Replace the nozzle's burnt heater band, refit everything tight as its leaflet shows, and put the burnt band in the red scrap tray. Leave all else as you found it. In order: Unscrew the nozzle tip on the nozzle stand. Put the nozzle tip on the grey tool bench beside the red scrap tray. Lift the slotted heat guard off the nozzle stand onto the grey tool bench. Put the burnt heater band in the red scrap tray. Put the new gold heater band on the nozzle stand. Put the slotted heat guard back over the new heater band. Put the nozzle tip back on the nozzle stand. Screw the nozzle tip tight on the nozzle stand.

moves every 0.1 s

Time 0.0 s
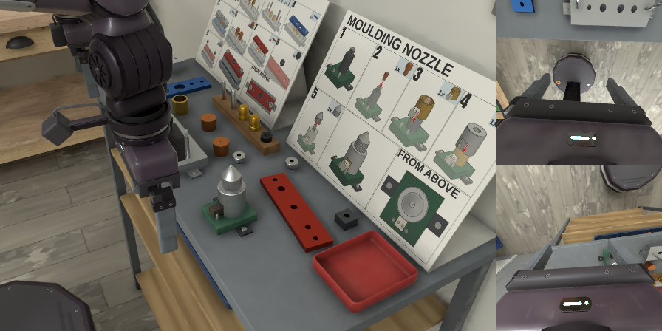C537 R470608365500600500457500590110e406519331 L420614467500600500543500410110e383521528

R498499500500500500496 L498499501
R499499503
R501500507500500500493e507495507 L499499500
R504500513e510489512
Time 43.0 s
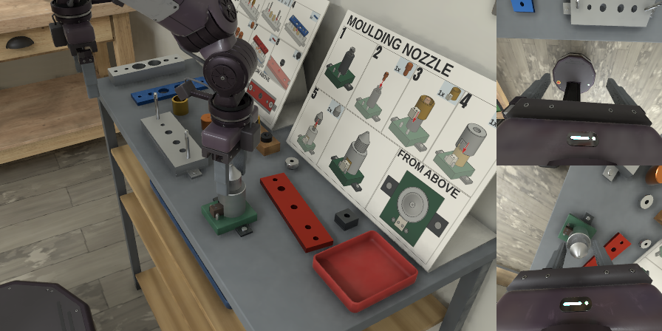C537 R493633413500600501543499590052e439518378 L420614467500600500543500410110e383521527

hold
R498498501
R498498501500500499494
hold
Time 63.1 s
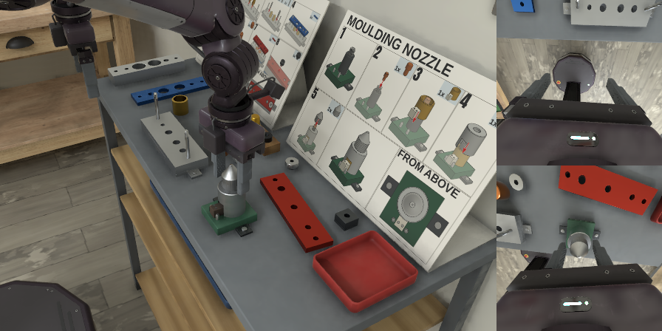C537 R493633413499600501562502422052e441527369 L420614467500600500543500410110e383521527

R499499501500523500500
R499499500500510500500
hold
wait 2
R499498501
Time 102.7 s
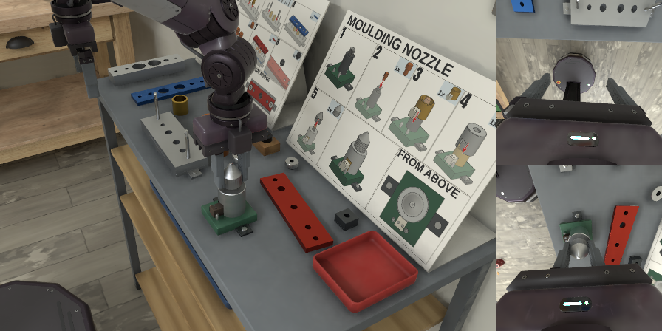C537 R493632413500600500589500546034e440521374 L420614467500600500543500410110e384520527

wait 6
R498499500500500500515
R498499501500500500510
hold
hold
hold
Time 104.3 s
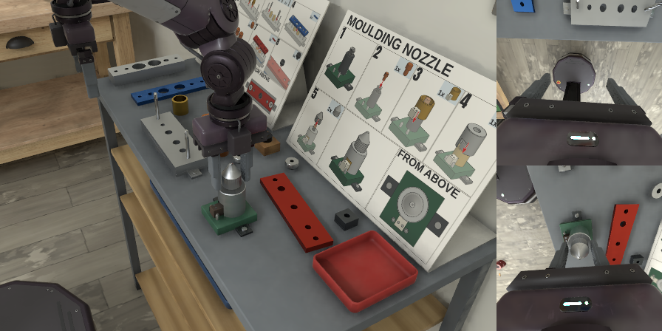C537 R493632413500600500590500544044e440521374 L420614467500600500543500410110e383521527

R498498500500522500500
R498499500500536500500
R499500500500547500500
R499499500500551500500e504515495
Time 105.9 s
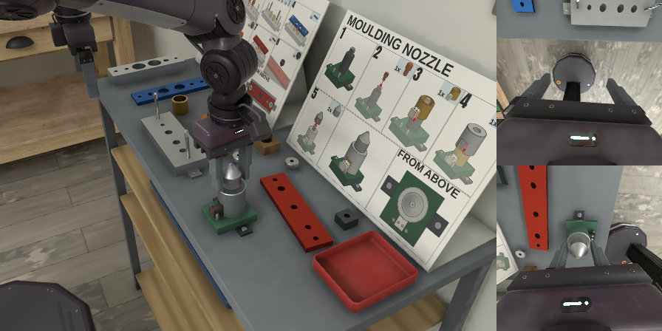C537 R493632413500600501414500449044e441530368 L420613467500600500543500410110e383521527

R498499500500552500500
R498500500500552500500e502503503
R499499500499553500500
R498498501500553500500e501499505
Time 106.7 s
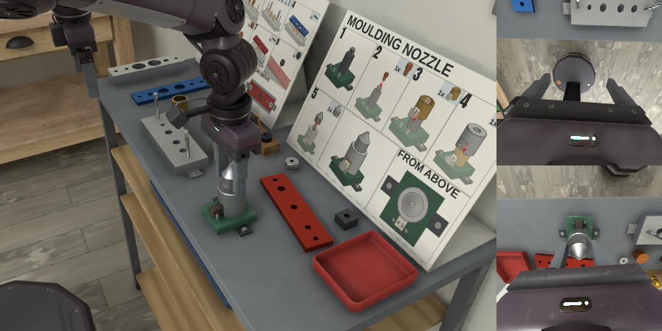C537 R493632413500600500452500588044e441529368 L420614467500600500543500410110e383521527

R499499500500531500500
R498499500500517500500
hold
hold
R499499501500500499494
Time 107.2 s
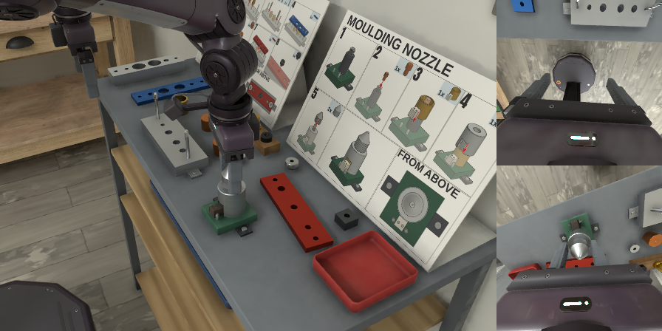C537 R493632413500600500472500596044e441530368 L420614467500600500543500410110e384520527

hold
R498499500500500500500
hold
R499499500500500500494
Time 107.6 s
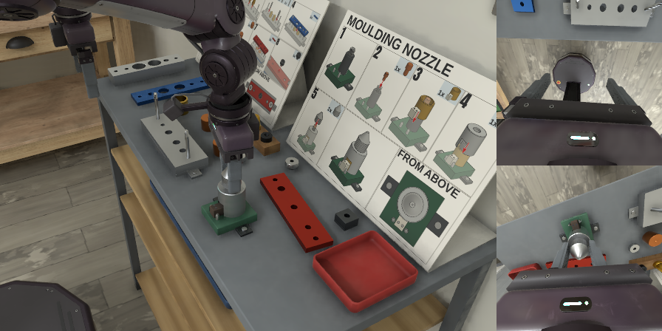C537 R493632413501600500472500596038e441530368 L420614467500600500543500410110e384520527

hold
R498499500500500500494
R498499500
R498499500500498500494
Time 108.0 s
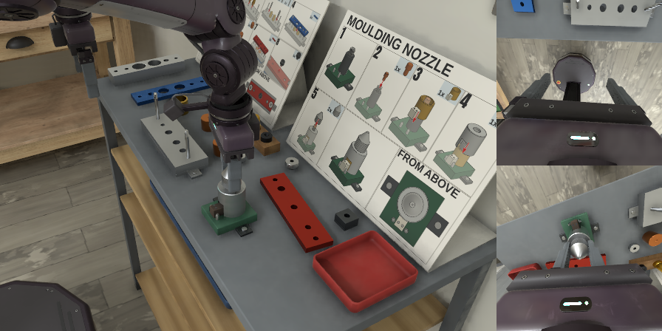C537 R493632413500600500472500596033e441530368 L420614467500600500543500410110e384520527

R498499500500490500500
R498499500500478500500
R498499500500464500500
R498499500500453500500
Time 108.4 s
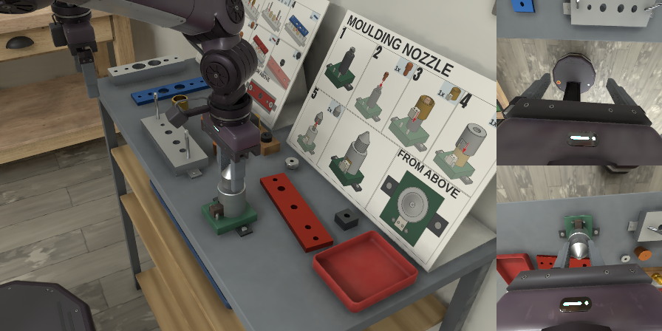C537 R493632413500600500442500581033e441528369 L420614467500600500543500410110e384520527

R498499501500449500500
R498499501500448500500
R498499501500447500500
R498499501500448500500
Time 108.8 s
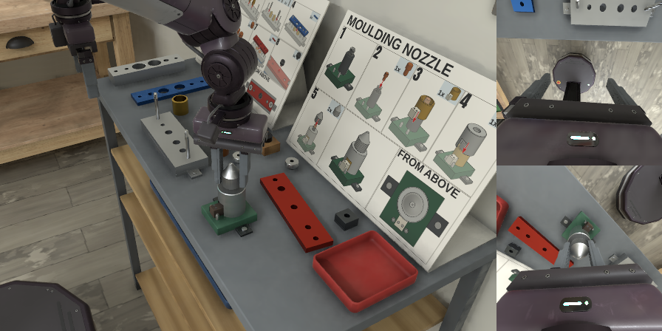C537 R493632413500600501401500514033e440522373 L420614467500600500543500410110e384520527

R498499501500448500500e500496509
R498499501500447499500e500499506
R497499501500447499500e501500505
R497499501500447500500e502502503
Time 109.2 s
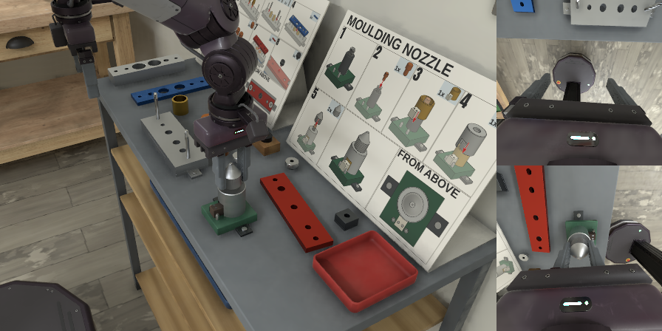C537 R493632413500600500421500438033e440520375 L420614467500600500543500410110e383521527

R497499501500448500500e502503502
R497499501500448500500e502503502
R497499501500447500500e502503502
R497499500500447500500e502503502
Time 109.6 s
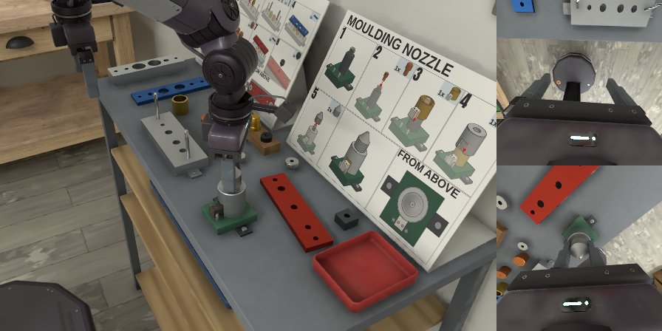C537 R493632413500600500491500400033e440520375 L420614467500600500543500410110e383520527

R497499500500448500500e501501504
R497499500500448500500e501501504
R497500500500447500500e502503502
R497500500500447500500e502504501
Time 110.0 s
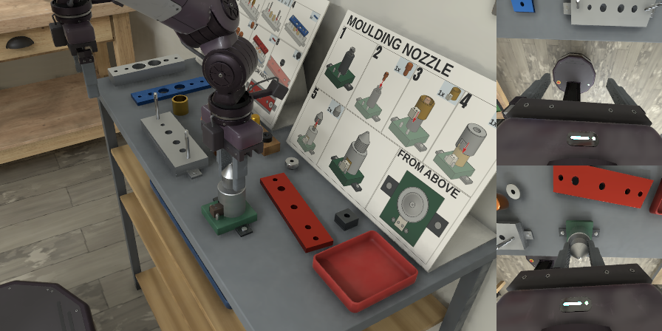C537 R493632413500600500566500425033e440520375 L420614467500600500543500410110e383520527

R497500500500448500500e501503502
R497500499500448500500e501502502
R497500499500447500500e502501502
R497500500500448500500e501501503
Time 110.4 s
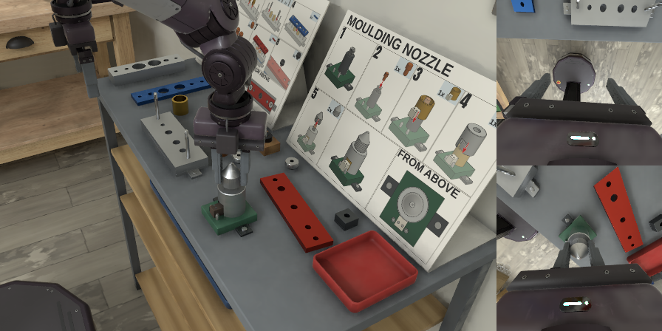C537 R493632413500600500600500497033e440520375 L420614467500600500543500410110e383520527

R497500500500458500500e501503502
R497499500500470500500
R498499500500483500500e502502502
R498498500
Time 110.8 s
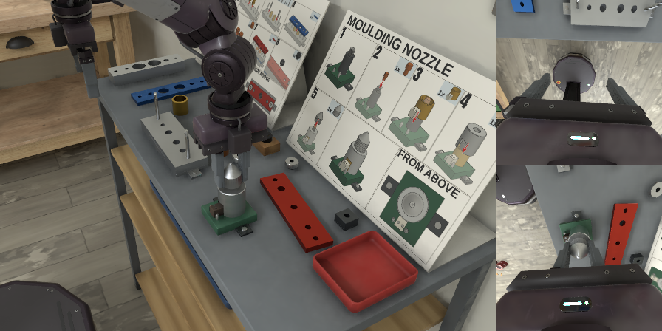C537 R493632413500600500590500544033e440520375 L420614467500600500543500410110e383520527

R498497500
hold
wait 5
R498499500
hold
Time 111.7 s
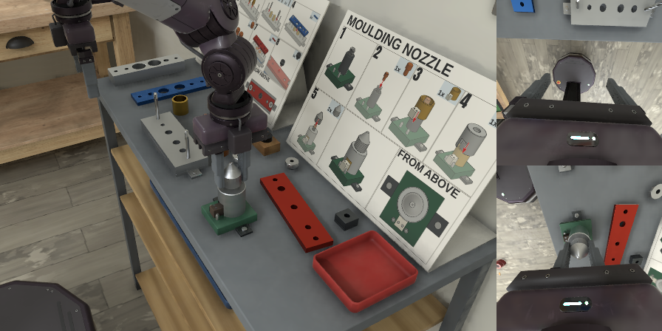C537 R493632413500600500590500544033e440520375 L420614467500600500543500410110e383520527

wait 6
R499499500500500500514
R499499500500500500511
hold
hold
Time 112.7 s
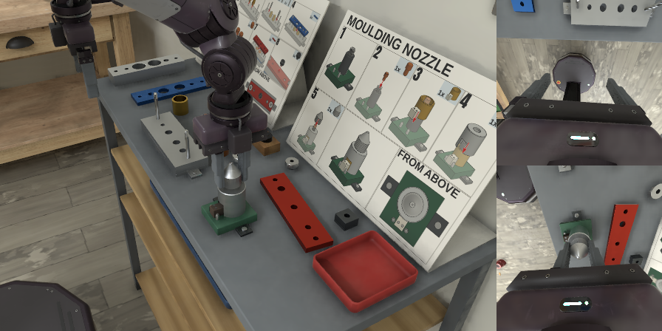C537 R493632413500600499590500544040e440520375 L420614467500600500543500410110e384520527

hold
hold
hold
hold
R497498500500502500500
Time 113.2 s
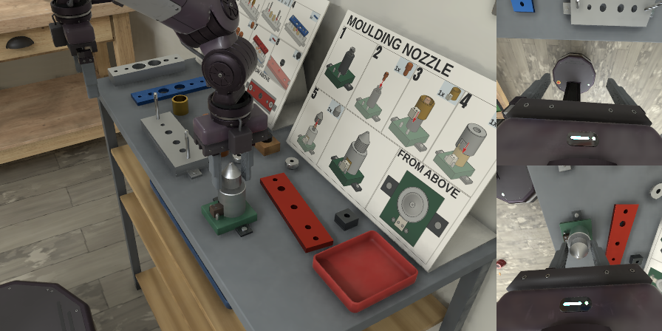C537 R493632413500600500590500544044e440520375 L420614467500600500543500410110e384520527

R498498499500511500500
R499499500500523499500
R499500500500537499500
R498499500500548500500
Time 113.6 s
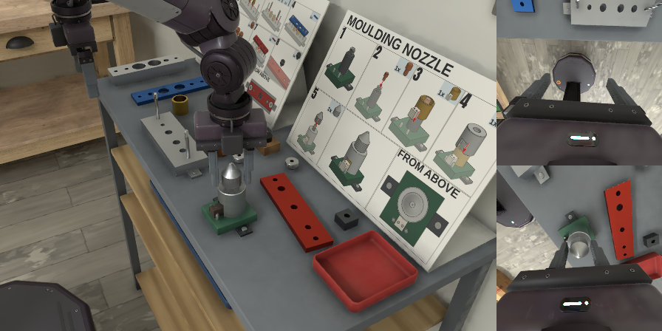C537 R493632412500600500600500501044e440522373 L420614467500600500543500410110e384520527

R498499501500551500500e504515494
R499499501500552500500
R498499500500552500500
R498499501500552499500
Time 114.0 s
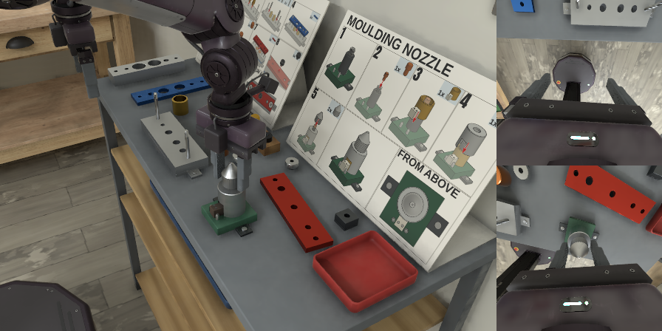C537 R493632413500600500570500428044e441527369 L420614467500600500543500410110e383521527

R498499501500553500500
R499499500500553500500
R499498500500552499500e501500503
R498499500500552500500
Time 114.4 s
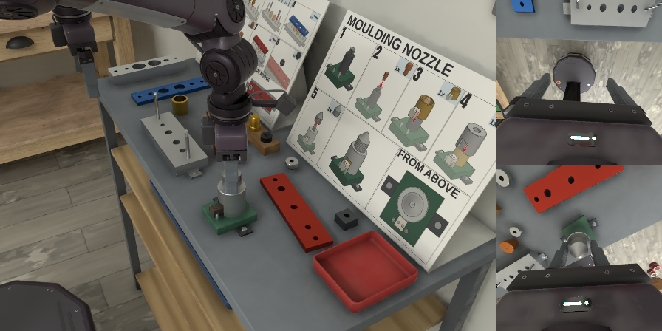C537 R493632413500600500496500400044e441529368 L420614467500600500543500410110e383521527

R498499501500552500500e502500504
R499499500500553500500e501498505
R499499500500552500500
R498499500500552500500e501502503
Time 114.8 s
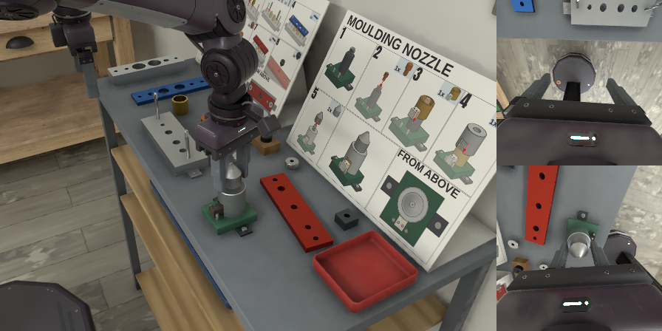C537 R493632413500600500424500434044e441530368 L420614467500600500543500410110e384521527

R498498500500553500500
R498498501500552500500e502500504
R499499500500552500500
R499499501500553499500e501500505
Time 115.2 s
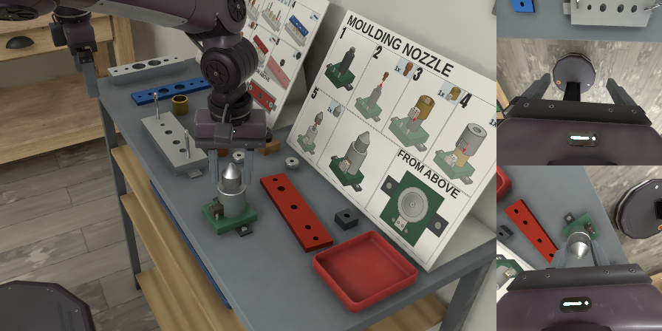C537 R493632413500600501401500510044e441530368 L420614467500600500543500410110e384520527

R498500500500553500500e501498506
R498498501500552500500
R498498501500552500500e502502503
R498500499500551500500
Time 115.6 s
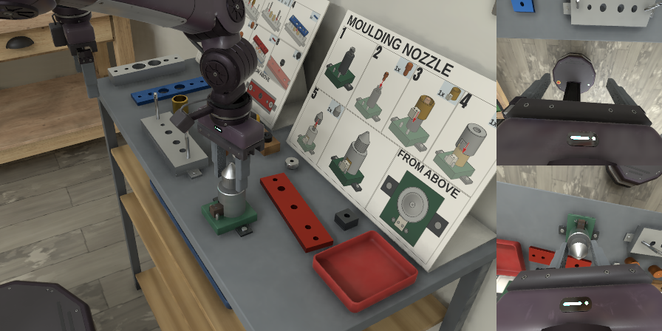C537 R493632413500600500439500579044e441529368 L420614467500600500543500410110e384520527

R499499500500541500500e501501503
R499499500500529500500e501497506
R498498501500516500500
hold
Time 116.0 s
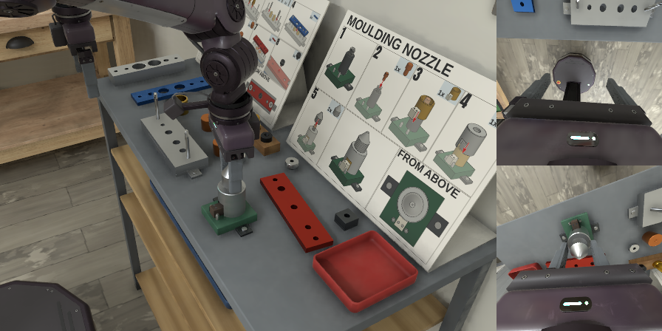C537 R493632413500600500472500596044e441529368 L420614467500600500543500410110e384520527

hold
R499499500500500500494
hold
hold
R498499500500499499494
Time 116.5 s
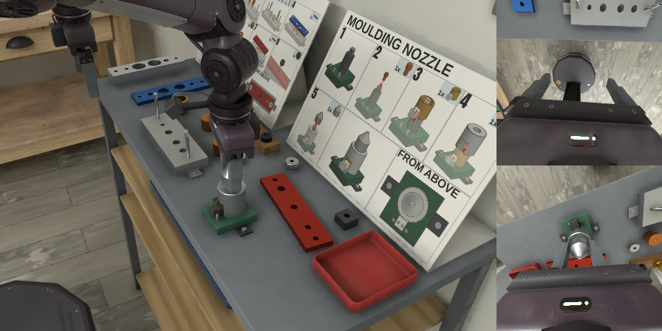C537 R493632413500600500472500596038e441529368 L420614467500600500543500410110e384520527

hold
R498499500500500500494
hold
hold
R498499500500498500500
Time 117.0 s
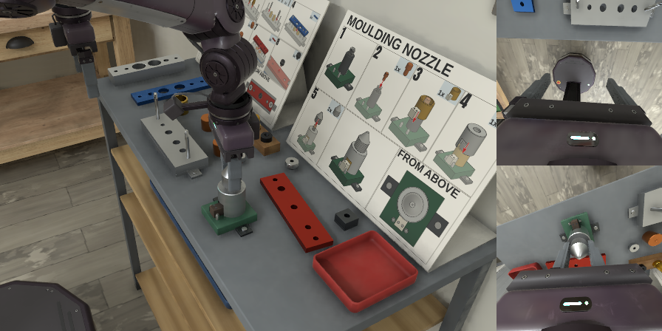C537 R493632413501600500472500596033e441529368 L420614467500600500543500410110e384520527

R498499500500489500500
R498499500500477500500
R498499500500463500500
R498499500500452500500
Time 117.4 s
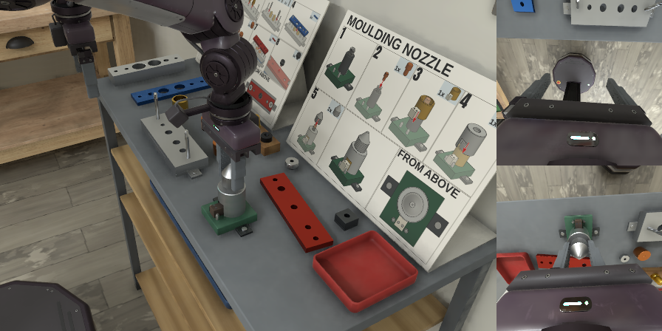C537 R493632413501600500441500580033e441527369 L420614467500600500543500410110e384520527

R498499500499448500500
R498499500499448500500
R498499500500448500500
R498500500499447500500
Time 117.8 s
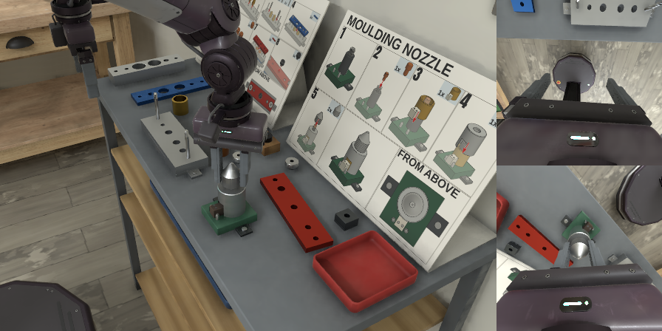C537 R493632413500600501401500513033e440522373 L420614467500600500543500410110e384520527

R498500500499448500500e501496510
R498500500500448500500e502502503
R497500500500447500500e502504501
R497500500500447500500e501502504
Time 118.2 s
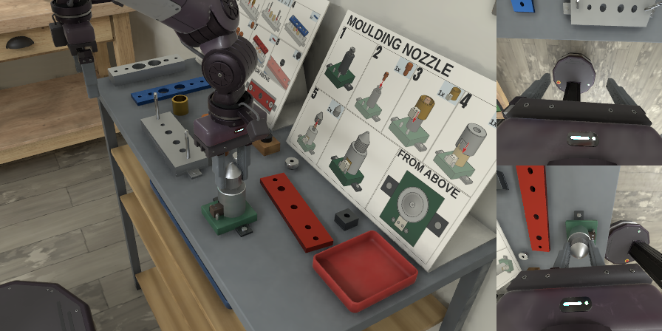C537 R493632413500600500423500437033e440520374 L420614467500600500543500410110e384520527

R497500500500447500500e501501504
R498500500500448500500e502503503
R498500500500448500500e502503503
R497500500500448500500e502502503
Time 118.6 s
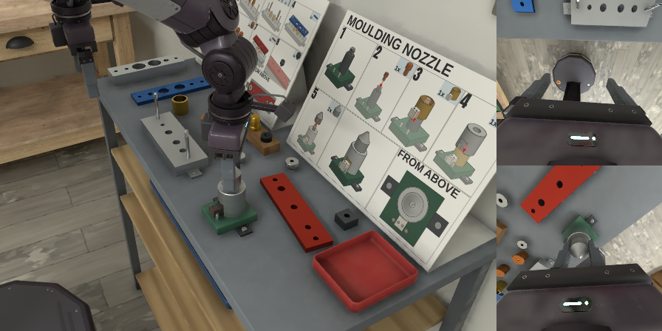C537 R493632413500600500493500400033e440520375 L420614467500600500543500410110e383521527

R497500500500448500500e502503502
R497499500500447500500e502504501
R498499500500447500500e502502504
R498499500500448500500e502501504
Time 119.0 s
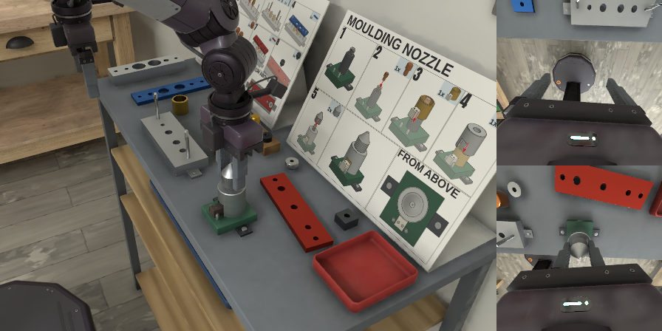C537 R493632413500600500568500427033e440520375 L420614467500600500543500410110e384520527

R498499500500448499500e502503503
R498499500499447500500e501503503
R498499499499447500500e502502504
R498499499500450500500e502503502
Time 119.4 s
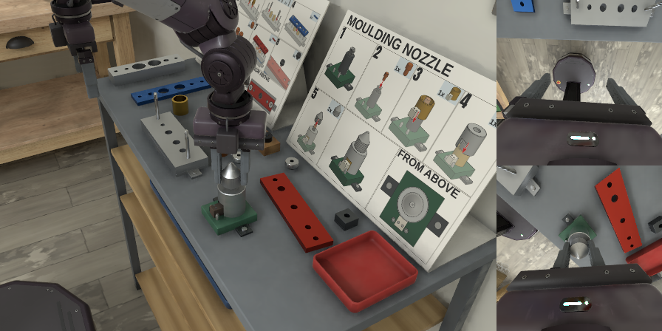C537 R493632413500600500600500499033e440520375 L420614467500600500543500410110e383520527

R498499499500459500500
R498499500500471500500e501499507
R498498500499484500500
R498497500
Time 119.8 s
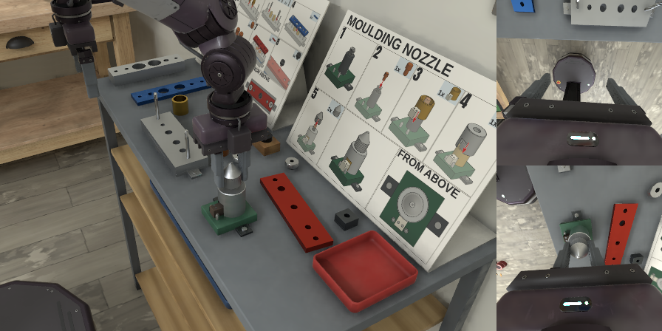C537 R493632413500600500590500543033e439519376 L420614467500600500543500410110e383520527

R498497500500500500500
hold
hold
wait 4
R498497500
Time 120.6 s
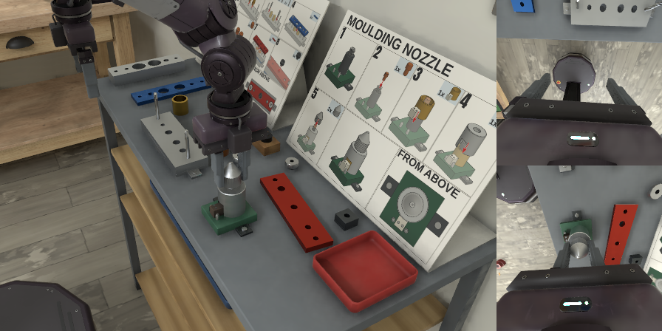C537 R493631413500600500590500545033e439519375 L420614467500600500543500410110e383520527

R499496500
R499496500
R499495500
R499494500
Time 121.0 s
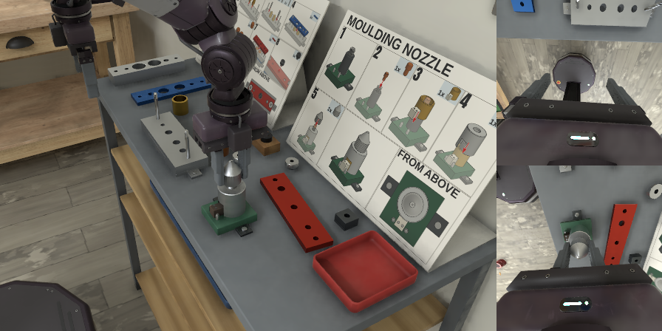C537 R493630413500600500590500544033e439518375 L420614467500600500543500410110e383520527

R499495500e502503499
R498495501
R498494501e501504498
R498493501
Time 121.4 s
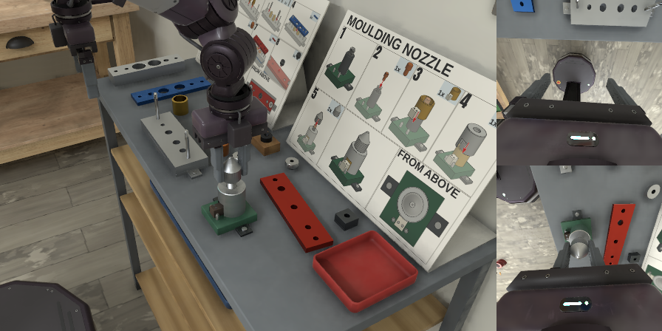C537 R493628413500600500590500544033e439519374 L420614467500600500543500410110e384520527

R499493500
R499492501
R498492501
R498493500
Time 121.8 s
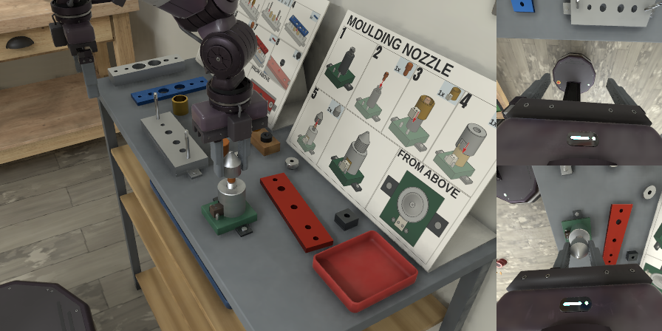C537 R493626413500600500590500544033e438518373 L420614467500600500543500410110e383520527

R498494500
R499493500
R499493500
R498493501
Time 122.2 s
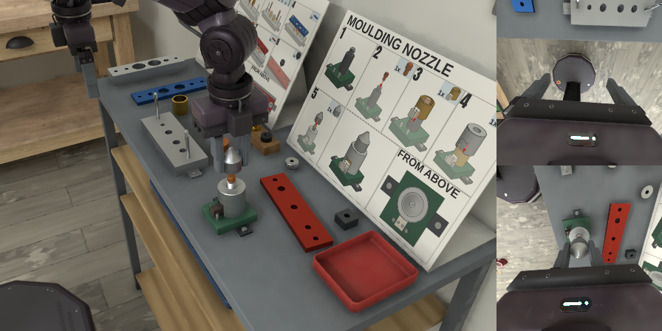C537 R493623413500600500590500544033e438517373 L420614467500600500543500410110e384520527

R498494501
R499495500
R499496500
hold
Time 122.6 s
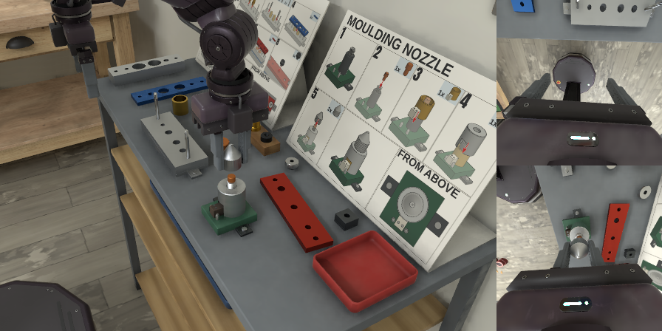C537 R493622413500600500590500544033e437516373 L420614467500600500543500410110e384520527

hold
hold
R500498496
R503498491
R507497483
